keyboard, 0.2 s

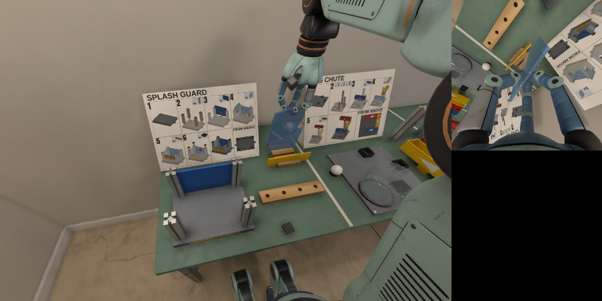R 188 282 416, 1 100 1, -45 0 89, 1, tips 0 -11 146, 5 5 146, -6 5 145. Base. Head -12 48. Camera 574, 0 74 67, 100 0 0

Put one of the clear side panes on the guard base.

> a19 r14 s14 q5 z7
